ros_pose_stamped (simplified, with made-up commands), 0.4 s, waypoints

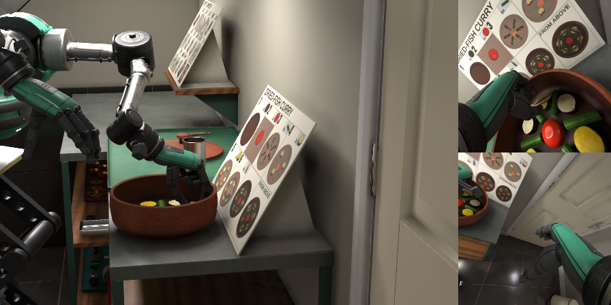R 340 -400 247, 1 0 -100, 100 0 1, 96, tips 15 -12 123, 21 106 124, 4 106 125, -13 107 122, -28 104 102. L 521 -66 55, 19 13 -97, -95 -25 -21, 16, tips 15 -25 125, 15 -69 126, 6 -43 73, -10 -41 64, -21 -39 58. Base. Camera 736 -1566 582, -9 96 -27, 100 9 0
right_pose: {position: {x: 0.3402, y: -0.4001, z: 0.2469}, orientation: {x: 0.707, y: 0.707, z: 0.003, w: 0.003}}
right_gripper: {position: 0.0960}
right_thumb: {thumb_x: 0.0150, thumb_y: -0.0121, thumb_z: 0.1231}
right_index: {index_x: 0.0211, index_y: 0.1057, index_z: 0.1242}
right_middle: {middle_x: 0.0040, middle_y: 0.1063, middle_z: 0.1253}
right_ring: {ring_x: -0.0125, ring_y: 0.1067, ring_z: 0.1216}
right_little: {little_x: -0.0281, little_y: 0.1044, little_z: 0.1022}
left_pose: {position: {x: 0.5206, y: -0.0663, z: 0.0547}, orientation: {x: -0.789, y: 0.604, z: -0.036, w: 0.108}}
left_gripper: {position: 0.0161}
left_thumb: {thumb_x: 0.0147, thumb_y: -0.0249, thumb_z: 0.1247}
left_index: {index_x: 0.0149, index_y: -0.0685, index_z: 0.1258}
left_middle: {middle_x: 0.0064, middle_y: -0.0435, middle_z: 0.0726}
left_ring: {ring_x: -0.0101, ring_y: -0.0407, ring_z: 0.0637}
left_little: {little_x: -0.0214, little_y: -0.0391, little_z: 0.0580}
base: {forward: 0.0000, left: 0.0000, turn_left: 0.000}

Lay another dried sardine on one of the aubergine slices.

right_pose: {position: {x: 0.3399, y: -0.4003, z: 0.2470}, orientation: {x: 0.707, y: 0.707, z: 0.000, w: 0.000}}
right_thumb: {thumb_x: 0.0149, thumb_y: -0.0120, thumb_z: 0.1231}
right_index: {index_x: 0.0211, index_y: 0.1056, index_z: 0.1243}
right_ring: {ring_x: -0.0126, ring_y: 0.1067, ring_z: 0.1216}
left_pose: {position: {x: 0.5172, y: -0.0413, z: 0.1046}, orientation: {x: -0.789, y: 0.604, z: -0.035, w: 0.108}}
left_gripper: {position: 0.0186}
left_thumb: {thumb_x: 0.0147, thumb_y: -0.0239, thumb_z: 0.1247}
left_index: {index_x: 0.0149, index_y: -0.0705, index_z: 0.1258}
left_middle: {middle_x: 0.0066, middle_y: -0.0439, middle_z: 0.0736}
left_ring: {ring_x: -0.0101, ring_y: -0.0407, ring_z: 0.0657}
left_little: {little_x: -0.0214, little_y: -0.0391, little_z: 0.0600}
base: {forward: 0.0001, left: 0.0003, turn_left: 0.000}
